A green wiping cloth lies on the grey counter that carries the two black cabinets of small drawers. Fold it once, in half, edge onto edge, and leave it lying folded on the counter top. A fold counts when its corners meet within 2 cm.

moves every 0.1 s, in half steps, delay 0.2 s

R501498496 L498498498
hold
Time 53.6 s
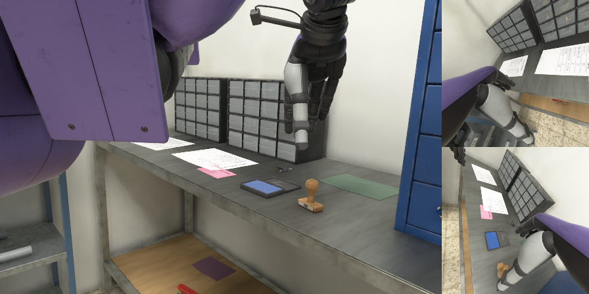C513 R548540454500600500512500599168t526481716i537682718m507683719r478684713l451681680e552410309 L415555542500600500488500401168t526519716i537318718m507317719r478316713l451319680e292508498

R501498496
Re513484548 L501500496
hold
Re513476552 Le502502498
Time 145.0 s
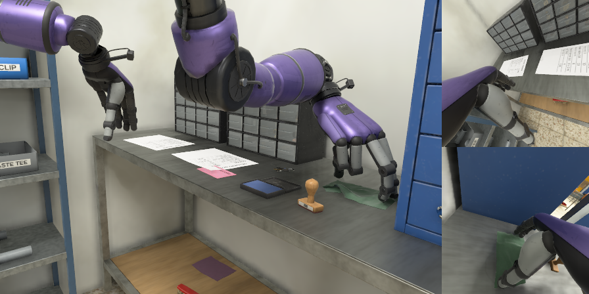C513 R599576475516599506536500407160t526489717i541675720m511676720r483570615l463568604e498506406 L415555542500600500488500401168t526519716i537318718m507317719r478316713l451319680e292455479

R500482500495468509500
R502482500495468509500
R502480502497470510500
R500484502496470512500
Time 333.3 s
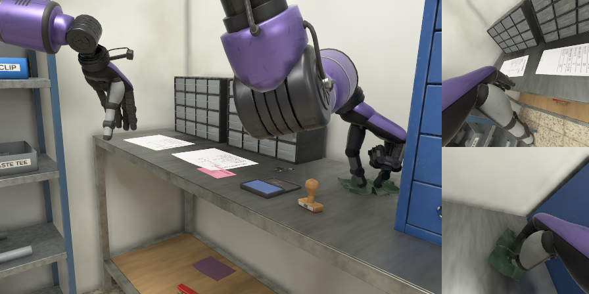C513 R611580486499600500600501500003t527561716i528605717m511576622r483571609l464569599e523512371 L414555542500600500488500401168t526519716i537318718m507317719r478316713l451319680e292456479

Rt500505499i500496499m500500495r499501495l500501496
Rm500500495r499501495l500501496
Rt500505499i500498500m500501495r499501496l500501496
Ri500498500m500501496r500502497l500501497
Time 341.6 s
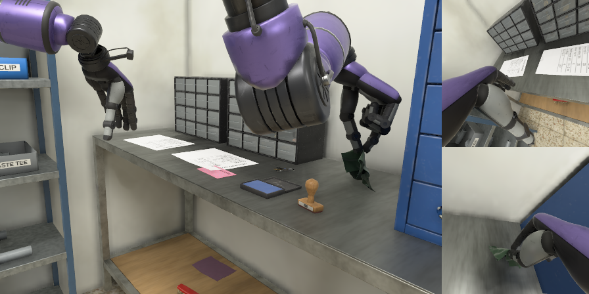C513 R603555488499600500600501500000t527571715i529596717m512578610r482575598l461573589e524511374 L414555542500600500488500401168t526519716i537318718m507317719r478316713l451319680e292456479

hold
hold
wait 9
R505500497
R508502497
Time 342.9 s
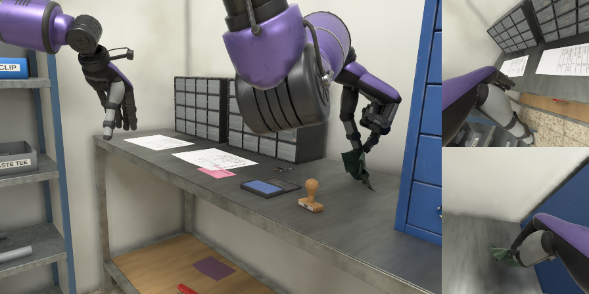C513 R603555488499600500600501500000t527571715i529596717m512578610r482575598l461573589e524511374 L414555542500600500488500401168t526519716i537318718m507317719r478316713l451319680e292456479

R514506498
R519508497
R523508497
R523506497
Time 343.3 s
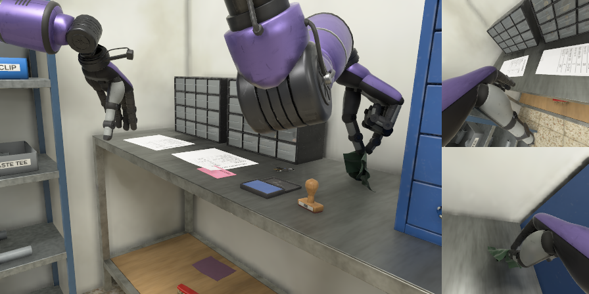C513 R605556488498600500600502500000t527571715i529596717m512578610r482575598l461573589e524510374 L414555542500600500488500401168t526519716i537318718m507317719r478316713l451319680e292456479

R521506497
R521506497
R521508497
R521506497
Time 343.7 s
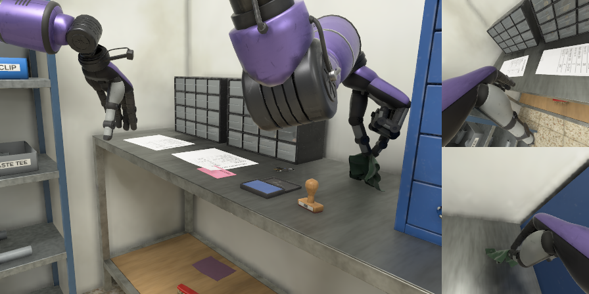C513 R610558488498600499600502500000t527571715i529596717m512578610r482575598l461573589e526509375 L414555542500600500488500401168t526519716i537318718m507317719r478316713l451319680e292456479

R521508497
R521506497
R517504496
R511502495
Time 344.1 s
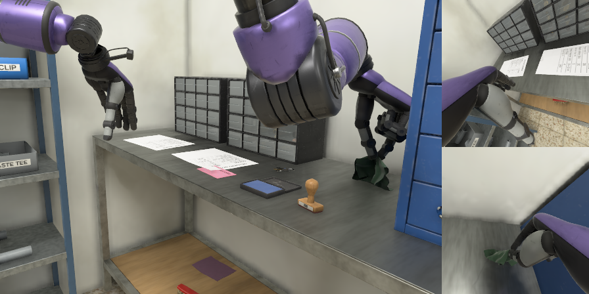C513 R616560488498600499600502500000t527571715i529596717m512578610r482575598l461573589e529508376 L414555542500600500488500401168t526519716i537318718m507317719r478316713l451319680e292456479

R505500497
hold
hold
R498498498500500498500
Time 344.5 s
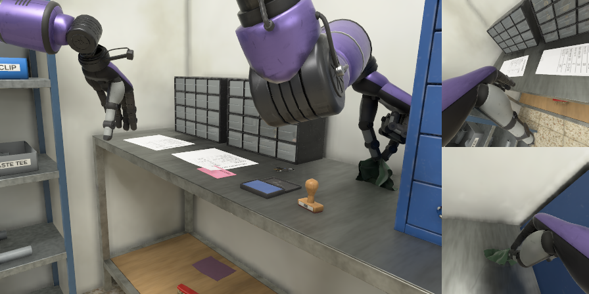C513 R617561488498600500600502500000t527571715i529596717m512578610r482575598l461573589e529508376 L414555542500600500488500401168t526519716i537318718m507317719r478316713l451319680e292456479

hold
hold
hold
hold
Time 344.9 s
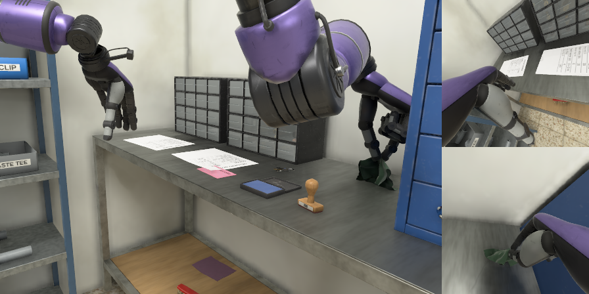C513 R617561488499600500600501500000t527571715i529596717m512578610r482575598l461573589e529508376 L414555542500600500488500401168t526519716i537318718m507317719r478316713l451319680e292456479

hold
R500494498499500504500
R498490498501500506500
R498482498501500508500
R496478497500500512500
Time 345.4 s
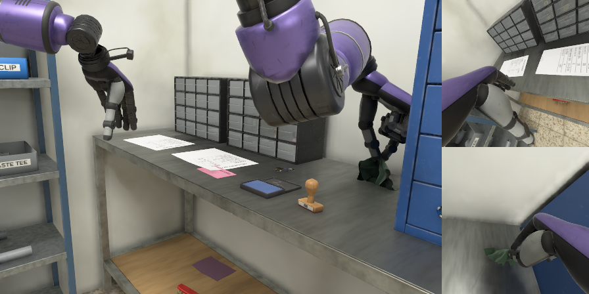C513 R617560488498600500600502500000t527571715i529596717m512578610r482575598l461573589e529508376 L414555542500600500488500401168t526519716i537318718m507317719r478316713l451319680e292456479

R494472497500500514500
R490472499499500518500
R486472498499500520500e521474549
R484474500499500520500
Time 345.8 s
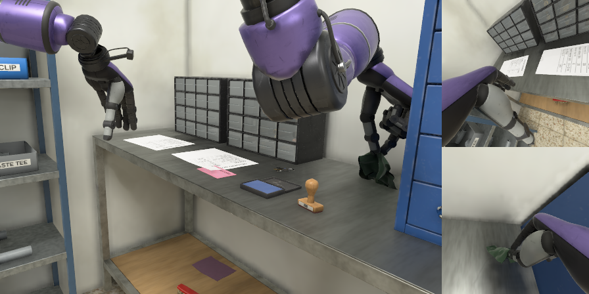C513 R616556488489599500599511501000t527571715i529596717m512578610r482575598l461573589e531506378 L414555542500600500488500401168t526519716i537318718m507317719r478316713l451319680e292456479

R482476499499500518500
R478478499499500518500
R476480501499500520500
R476484501499500520500
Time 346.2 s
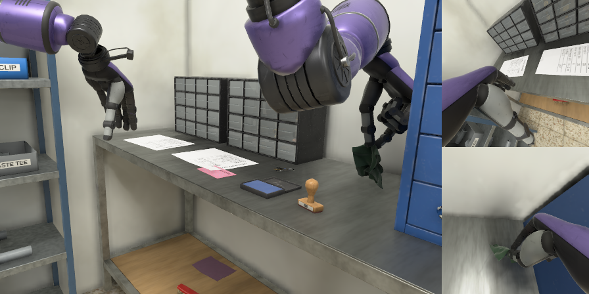C513 R611551488476597501597524501000t527571715i529596717m512578610r482575598l461573589e533504383 L414555542500600500488500401168t526519716i537318718m507317719r478316713l451319680e292456480

R476488501497500520500
R474490500499500520500
R472492500499500518500
R472494500499500518500
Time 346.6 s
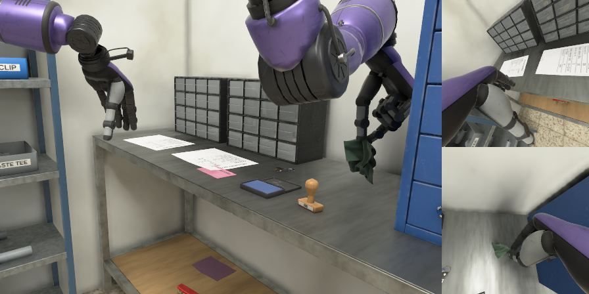C513 R605548489462593500593538500000t527572715i529596717m512578610r482575598l461573589e534501388 L415555542500600500488500401168t526519716i537318718m507317719r478316713l451319680e292456480

R476496501498498516500
R480500499498498514500
R486500500501500510500
R490498499501500508500
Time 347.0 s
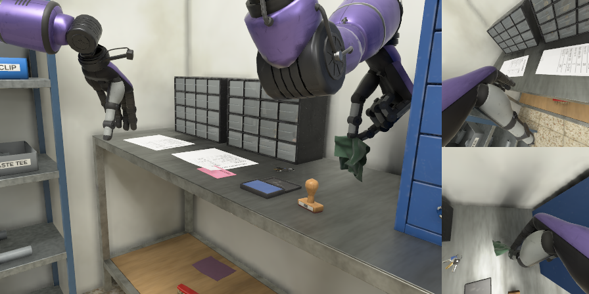C513 R599547489451587500587549500000t527572715i529596717m512578610r482575598l461573589e534500392 L414555542500600500488500401168t526519716i537318718m507317719r478316713l451319680e292456480

R492498497
hold
hold
hold
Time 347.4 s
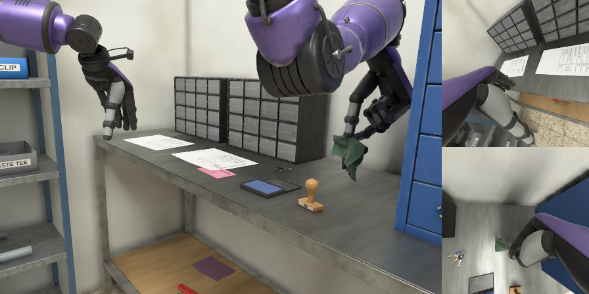C513 R597546489447585500585553501000t527572715i529596717m512578610r482575598l461573589e534499394 L414555542500600500488500401168t526519716i537318718m507317719r478316713l451319680e292456480

hold
hold
hold
hold
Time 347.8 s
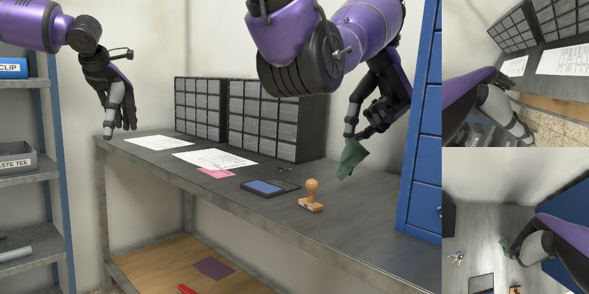C513 R597547489447585500585553500000t527572715i529596717m512578610r482575598l461573589e534499394 L414555542500600500488500401168t526519716i537318718m507317719r478316713l451319680e292456480

hold
hold
hold
hold
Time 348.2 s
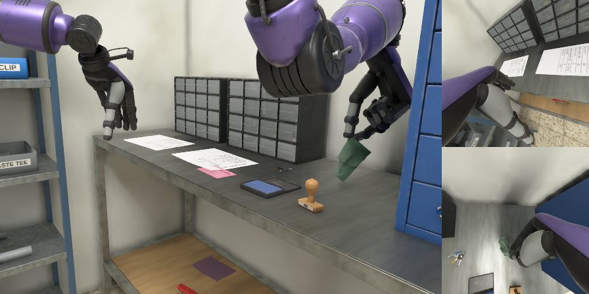C513 R597547489447585500585553500000t527572715i529596717m512578610r482575598l461573589e534499394 L414555542500600500488500401168t526519716i537318718m507317719r478316713l451319680e292456480

hold
hold
hold
hold
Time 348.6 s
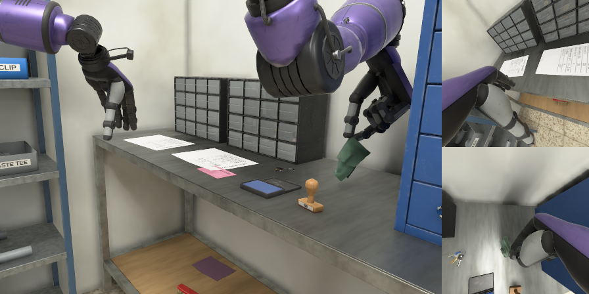C513 R597547489447585500585553500000t527572715i529596717m512578610r482575598l461573589e534499394 L414555542500600500488500401168t526519716i537318718m507317719r478316713l451319680e292456480

hold
hold
hold
hold
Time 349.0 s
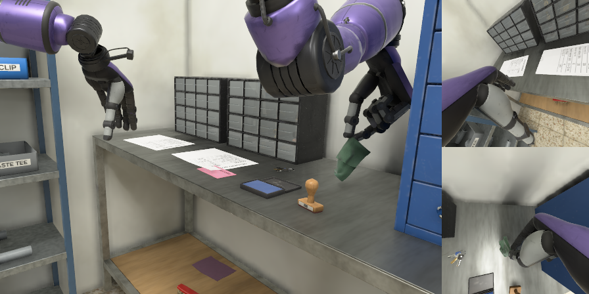C513 R597547489447585500585553500000t527572715i529596717m512578610r482575598l461573589e534499394 L414555542500600500488500401168t526519716i537318718m507317719r478316713l451319680e292456480

hold
hold
hold
hold
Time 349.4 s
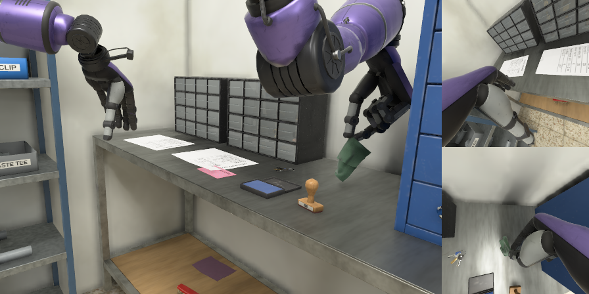C513 R597547489447585500585553500000t527572715i529596717m512578610r482575598l461573589e534499394 L414555542500600500488500401168t526519716i537318718m507317719r478316713l451319680e292456480

hold
hold
hold
hold
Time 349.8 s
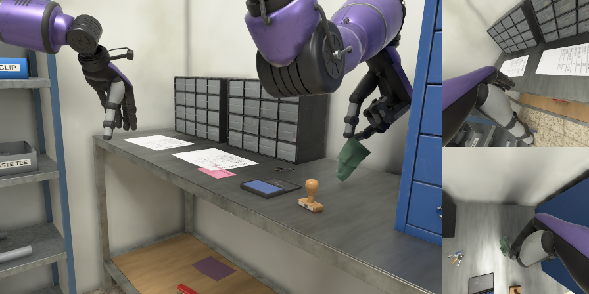C513 R597547489447585500585553500000t527572715i529596717m512578610r482575598l461573589e534499394 L414555542500600500488500401168t526519716i537318718m507317719r478316713l451319680e292456480

hold
hold
hold
hold
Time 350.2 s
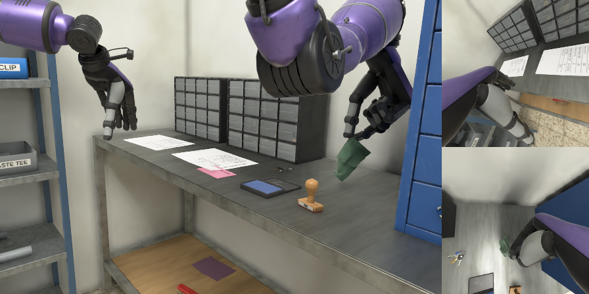C513 R597547489447585500585553500000t527572715i529596717m512578610r482575598l461573589e534499394 L414555542500600500488500401168t526519716i537318718m507317719r478316713l451319680e292456480

hold
hold
hold
hold
hold
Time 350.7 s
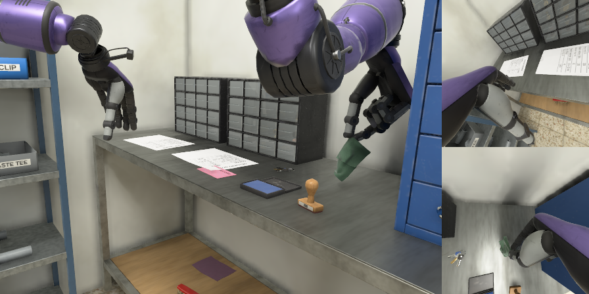C513 R597547489447585500585553500000t527572715i529596717m512578610r482575598l461573589e534499394 L414555542500600500488500401168t526519716i537318718m507317719r478316713l451319680e292456480

hold
hold
hold
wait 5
R496500497501500494500
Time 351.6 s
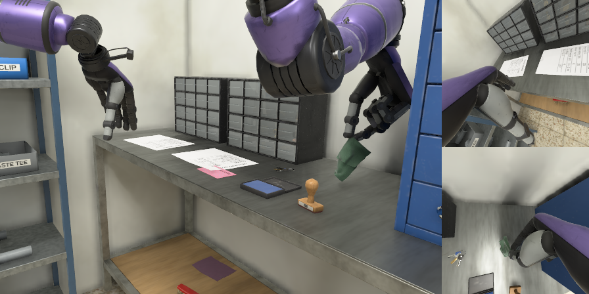C513 R597547489447585500585553500000t527572715i529596717m512578610r482575598l461573589e534499393 L414555542500600500488500401168t526519716i537318718m507317719r478316713l451319680e292456480

R494500497500500486500
R488500498499500480500
R486500498500502474500
R484504498500500472500
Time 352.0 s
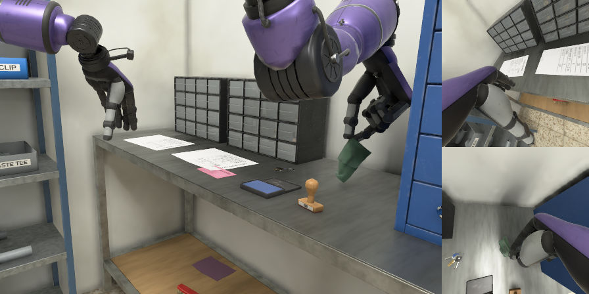C513 R597547489453588500588547500000t527572715i529596717m512578610r482575598l461573589e533501392 L415555542500600500488500401168t526519716i537318718m507317719r478316713l451319680e292456480

R484504498502500472500
R486504498501500476500
R488504498501500482500
R492502499500498488500
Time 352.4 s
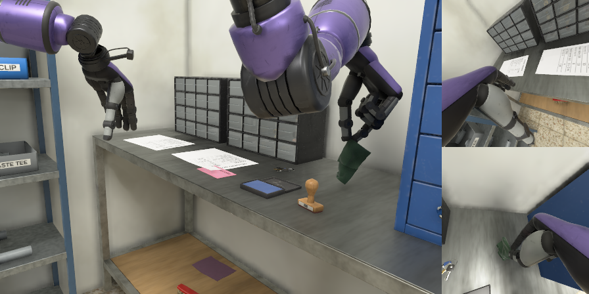C513 R595548489476597500597524500000t527572715i529596717m512578610r482575598l461573589e525508383 L414555542500600500488500401168t526519716i537318718m507317719r478316713l451319680e292456480

R494502497499500492500
hold
hold
hold
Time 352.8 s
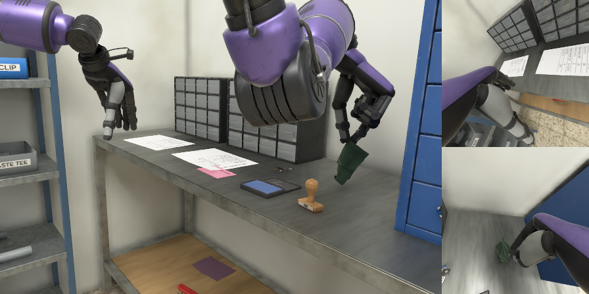C513 R594549489483599500599517500000t527572715i529596717m512578610r482575598l461573589e524509380 L415555542500600500488500401168t526519716i537318718m507317719r478316713l451319680e292456480

hold
hold
hold
hold
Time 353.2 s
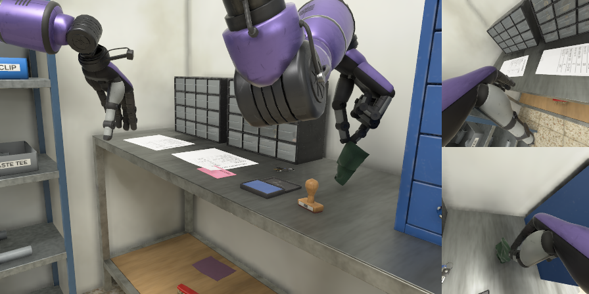C513 R594549489482598500598518500000t527572715i529596717m512578610r482575598l461573589e524509380 L414555542500600500488500401168t526519716i537318718m507317719r478316713l451319680e292456480

R506498497
R514498498500500498500
R523498497
R529500496501498496500
R539498495
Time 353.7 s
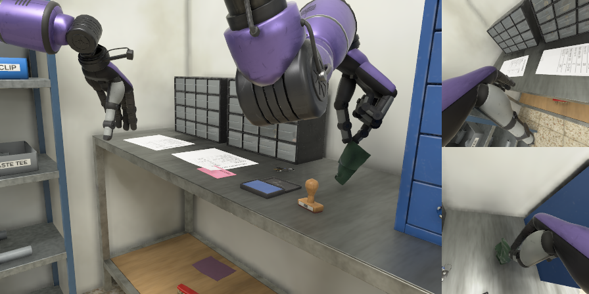C513 R596549489483599500599517500000t527572715i529596717m512578610r482575598l461573589e524509381 L414555542500600500488500401168t526519716i537318718m507317719r478316713l451319680e292456480

R545498496503500494500e525480520
R547496495
R545500494501500494500
R547498497501500494500
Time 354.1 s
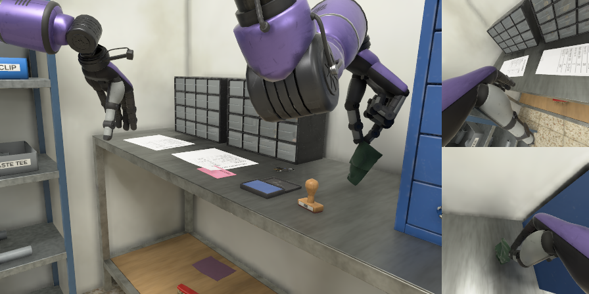C513 R605549489485599499599515501000t527572715i529596717m512578610r482575598l461573589e528507380 L414555542500600500488500401168t526519716i537318718m507317719r478316713l451319680e292456479

R545500496503500492500
R545502494503500492500
R544506492
R539506495503500494500
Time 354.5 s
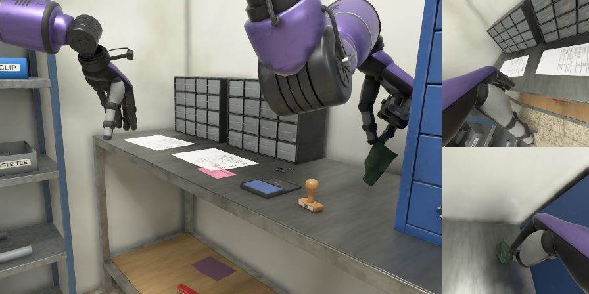C513 R615550489488599499599512501000t527572715i529596717m512578610r482575598l461573589e533504381 L414555542500600500488500401168t526519716i537318718m507317719r478316713l451319680e292456479

R529510496503500494500
R519512497
R509510495501502494500
R495506495501502492500
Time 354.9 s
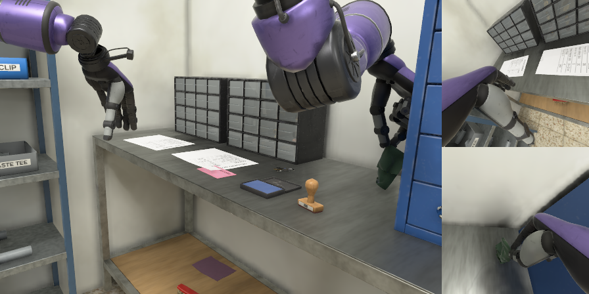C513 R623552488490600500600510502000t527572715i529596717m512578610r482575598l461573589e536502381 L414555542500600500488500401168t526519716i537318718m507317719r478316713l451319680e292456479

R482504497501500490500
R472506496502500486500
R466508497500500484500
R464510499500500484500
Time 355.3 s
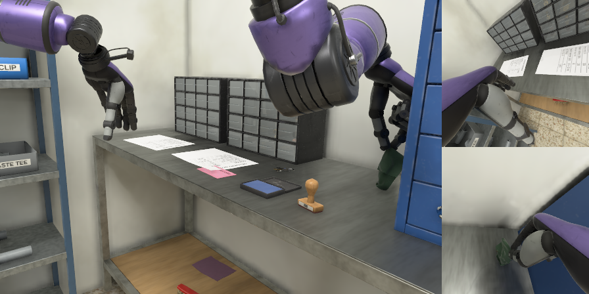C513 R622553488496600500600504501000t527572715i529596717m512578610r482575598l461573589e535504379 L414555542500600500488500401168t526519716i537318718m507317719r478316713l451319680e292456479

R466508499500500484500e481510503
R464510497498500484500
R466510497498500484500
R464510499500500486500
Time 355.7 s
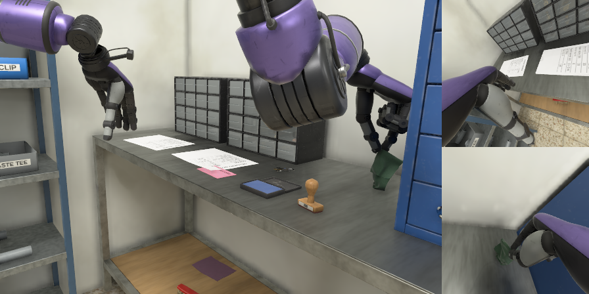C513 R616555488509600501600491501000t527572715i529596717m512578610r482575598l461573589e529509373 L414555542500600500488500401168t526519716i537318718m507317719r478316713l451319680e292456480

R466510499500500486500
R466512497500500486500
R466512497500500486500
R466510499500498486500
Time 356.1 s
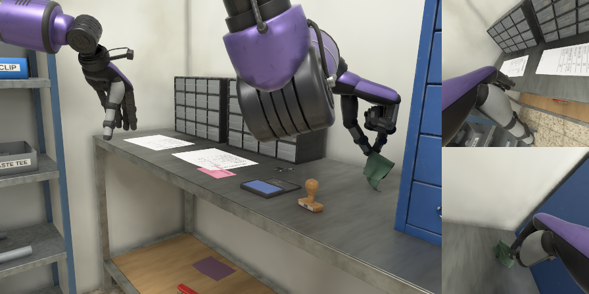C513 R609557488523597501597477500000t527572715i529596717m512578610r482575598l461573589e522513367 L414555542500600500488500401168t526519716i537318718m507317719r478316713l451319680e292456480

R466512497498500486500
R464514497498500486500
R466512497500500486500
R474510498500500488500e489500519
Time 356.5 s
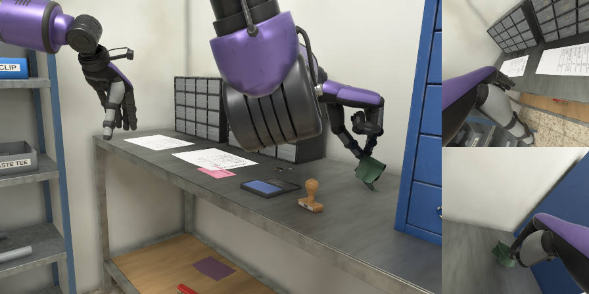C513 R603559488532595500595468501000t527572715i529596717m512578610r482575598l461573589e519515365 L414555542500600500488500401168t526519716i537318718m507317719r478316713l451319680e292456480

R482508497499500492500
R492504497
hold
hold
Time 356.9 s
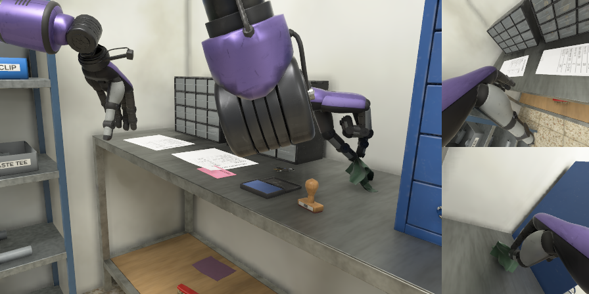C513 R599561488541591500591459501000t527572715i529596717m512578610r482575598l461573589e516516363 L414554542500600500488500401168t526519716i537318718m507317719r478316713l451319680e292456479

hold
hold
R498498498
hold
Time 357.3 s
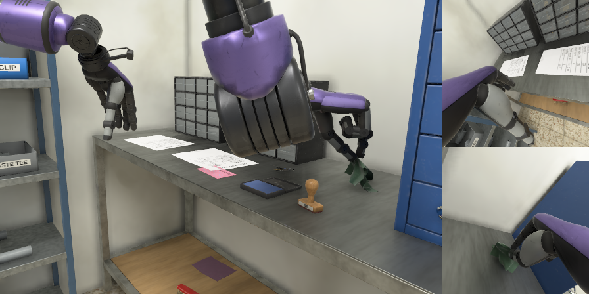C513 R599561488540592500592460501000t527572715i529596717m512578610r482575598l461573589e515516363 L414555542500600500488500401168t526519716i537318718m507317719r478316713l451319680e292456479

hold
hold
hold
hold
hold
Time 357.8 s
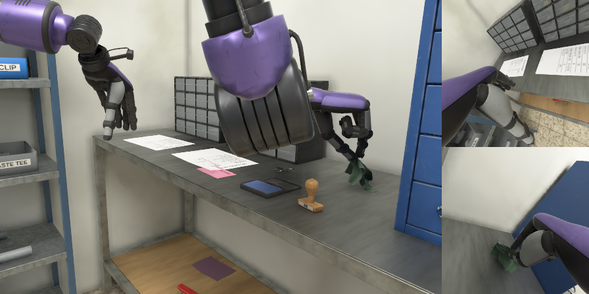C513 R598561488540592500592460501000t527572715i529596717m512578610r482575598l461573589e515516363 L414555542500600500488500401168t526519716i537318718m507317719r478316713l451319680e292456479

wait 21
R501492496502500502500
R499484496501500506500
R496474497501500510500
R494470497500500512500
R490468499500500512500
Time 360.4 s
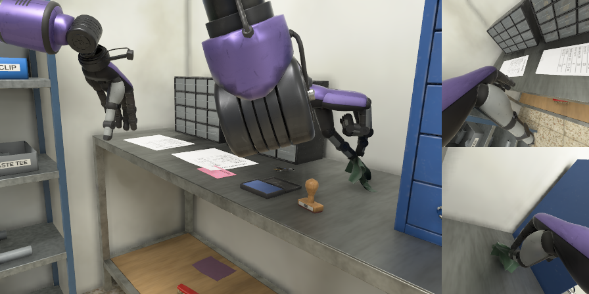C513 R598558488536593501593464501000t527572715i529596717m512578610r482575598l461573589e516516363 L414555542500600500488500401168t526519716i537318718m507317719r478316713l451319680e292456479

R488470496498500512500
R486474496498502512500
R488480498499502510500
R490486499499500508500
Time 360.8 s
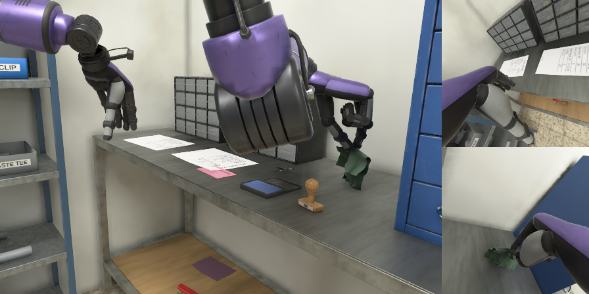C513 R595552488528596501596472501000t527572715i529596717m512578610r482575598l461573589e515516365 L414555542500600500488500401168t526519716i537318718m507317719r478316713l451319680e292456479

R492492499499500504500
hold
R499498496
hold
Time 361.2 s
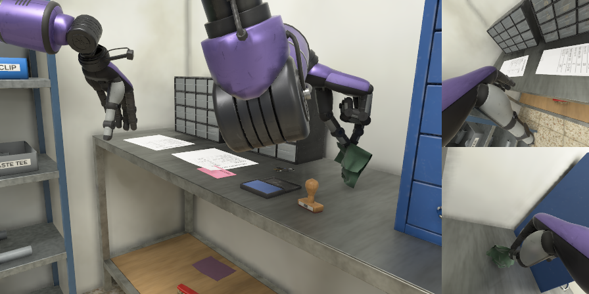C513 R593551488524597501597476501000t527572715i529596717m512578610r482575598l461573589e515516367 L414555542500600500488500401168t526519716i537318718m507317719r478316713l451319680e292456479

hold
R500498498
hold
hold
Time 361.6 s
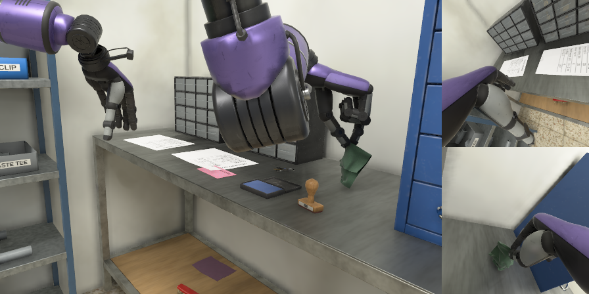C513 R593550488524597500597476501000t527572715i529596717m512578610r482575598l461573589e515516367 L414555542500600500488500401168t526519716i537318718m507317719r478316713l451319680e292456479

R498498498501500494500
R496498497500500486500
R490500497499500476500e498498512
R490500497500502470500
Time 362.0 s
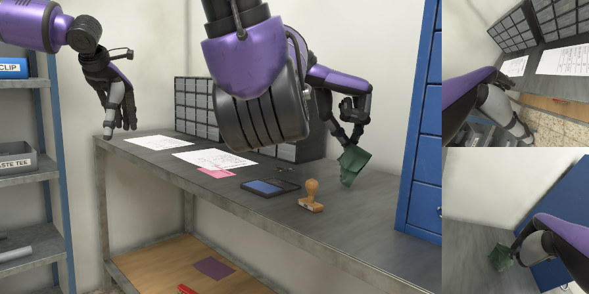C513 R593550488528596500596472501000t527572715i529596717m512578610r482575598l461573589e515516366 L414555542500600500488500401168t526519716i537318718m507317719r478316713l451319680e292456479

R490502497501500468500
R490504499501500468500
R490504499501500466500
R492504499501500468500
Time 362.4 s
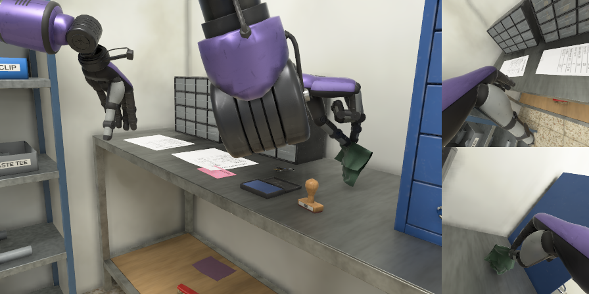C513 R593550488550587500587450500000t527572715i529596717m512578610r482575598l461573589e513517362 L414555542500600500488500401168t526519716i537318718m507317719r478316713l451319680e292456479

R492504497500498472500
R494502497501498478500
R496502497500500484500
R498500498499500490500
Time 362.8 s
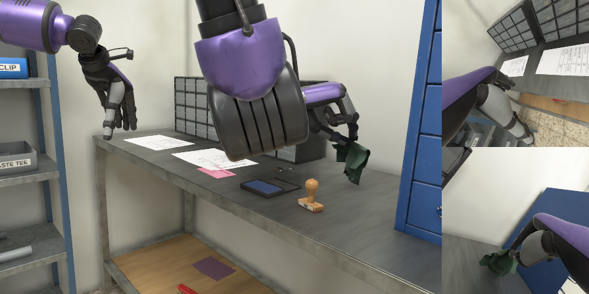C513 R592550488566575500575434500000t527572715i529596717m512578610r482575598l461573589e513517361 L414555542500600500488500401168t526519716i537318718m507317719r478316713l451319680e292456479

hold
hold
hold
hold
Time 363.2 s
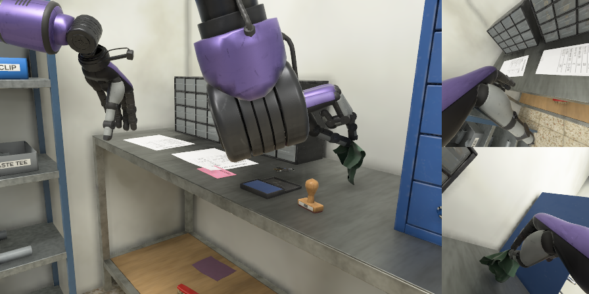C513 R592549488572570500570428500000t527572715i529596717m512578610r482575598l461573589e512517362 L414555542500600500488500401168t526519716i537318718m507317719r478316713l451319680e292456479

hold
hold
R500500498500500498500
hold
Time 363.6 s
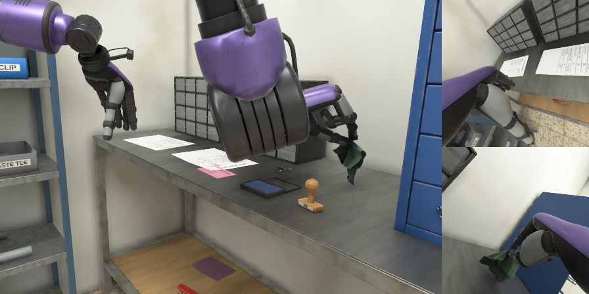C513 R592550488571570500570429500000t527572715i529596717m512578610r482575598l461573589e513517361 L414555542500600500488500401168t526519716i537318718m507317719r478316713l451319680e292456479

hold
hold
R499498496
hold
hold
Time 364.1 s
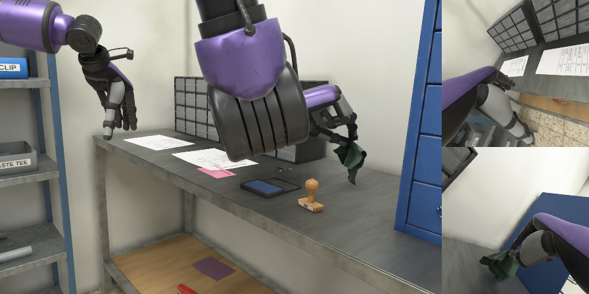C513 R592550488572570500570428500000t527572715i529596717m512578610r482575598l461573589e513517362 L414555542500600500488500401168t526519716i537318718m507317719r478316713l451319680e292456479

hold
R500498498
hold
R501496496501500506500
R501496496500500514500e502496529
